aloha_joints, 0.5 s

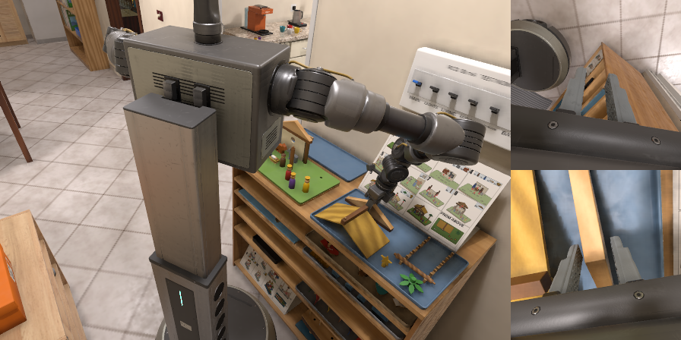R joints 57 68 -98 95 -44 -9 49, 394 -465 47, 8 15 -98, 89 -46 0, 36. L joints 78 56 -106 110 -67 -15 50, 421 381 134, 1 0 -100, 100 -4 1, 25. Torso joints 934. Base. Camera -609 -432 862, 73 33 -59, 43 -90 4
[1.357, 0.981, -1.848, 1.922, -1.173, -0.268, 0.865, 0.22, 0.990, 1.185, -1.702, 1.665, -0.775, -0.153, 0.850, 0.33, 0.934, 0.000, 0.000, 0.000]

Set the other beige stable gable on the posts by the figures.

[1.357, 0.982, -1.848, 1.921, -1.172, -0.267, 0.863, 0.22, 0.991, 1.186, -1.701, 1.666, -0.778, -0.152, 0.852, 0.00, 0.934, 0.000, 0.000, 0.000]
